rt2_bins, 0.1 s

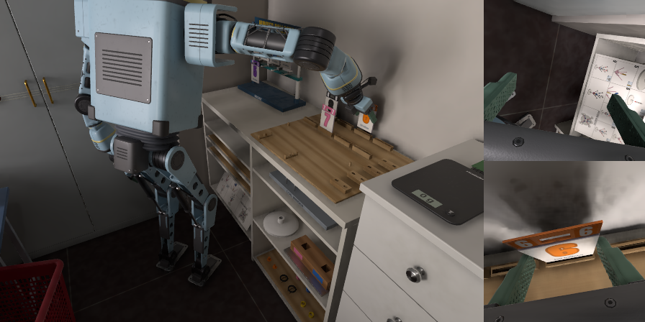R 362 -715 881, 55 -36 -76, -55 -84 0, 74. L 132 298 441, 55 -22 -80, 66 -48 58, 110. Base. Camera -882 -819 1435, 74 39 -55, 45 -89 -3

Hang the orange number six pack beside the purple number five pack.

0 128 129 128 128 128 128 106 128 128 128 128 128 128 0 128 128 128
